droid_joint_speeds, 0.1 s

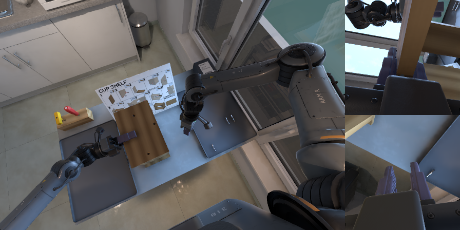R joints 76 40 -108 107 -67 -1 119, 335 -162 214, -26 13 -96, 57 -78 -26, 26. L joints 37 56 -79 99 -9 47 -51, 388 79 322, 0 -100 0, 0 0 -100, 20. Torso joints 637. Base. Camera 209 -21 943, 30 -13 -94, -40 -92 0

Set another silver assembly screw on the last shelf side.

[-0.30, 0.08, -0.17, -0.24, 0.17, -0.12, 0.31, 0.72, -0.01, -0.02, -0.01, -0.04, 0.00, 0.02, -0.02, 1.00, 0.013, 0.000, 0.000, 0.00]
